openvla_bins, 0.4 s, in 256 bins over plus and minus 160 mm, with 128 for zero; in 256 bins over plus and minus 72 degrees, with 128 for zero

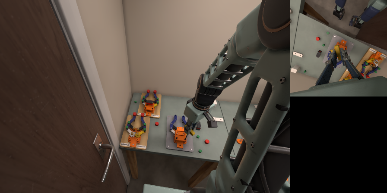R 209 154 656, 0 69 73, -85 39 -37, 14. Base. Camera 1537, 0 -69 -73

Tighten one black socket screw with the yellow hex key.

108 122 126 128 128 128 1 128 128 128
